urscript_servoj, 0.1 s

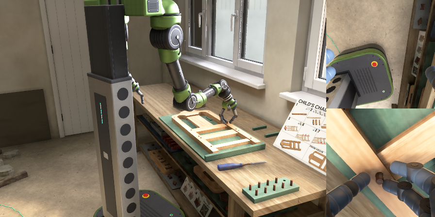R joints -9 16 81 -28 -75 -121, 601 -172 51, -2 9 -100, -68 73 8, 18, tips 0 -21 145, 12 20 147, -12 9 146. L joints 58 -20 129 39 -97 111, 276 401 114, -1 0 -100, 94 -35 -1, 111, tips 0 65 146, 12 -63 147, -12 -63 147. Torso joints 601. Base. Camera -853 -1361 774, 59 74 -32, 78 -63 -3
servoj([-0.1644, 0.2736, 1.4186, -0.4959, -1.3133, -2.1068]) # right
rq_move(218) # right
set_thumb([0.000, -0.021, 0.145]) # right
set_index([0.012, 0.020, 0.147]) # right
set_middle([-0.012, 0.009, 0.146]) # right
servoj([1.0048, -0.3537, 2.2601, 0.6822, -1.6997, 1.9385]) # left
rq_move(31) # left
set_thumb([0.000, 0.065, 0.146]) # left
set_index([0.012, -0.063, 0.147]) # left
set_middle([-0.012, -0.063, 0.147]) # left
set_torso([0.601])
set_base([0.000, 0.000, 0.0000])

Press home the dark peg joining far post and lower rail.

servoj([-0.1626, 0.2753, 1.4201, -0.4950, -1.3152, -2.1097]) # right
rq_move(223) # right
set_middle([-0.012, 0.004, 0.144]) # right
set_base([0.000, 0.000, 0.0004])
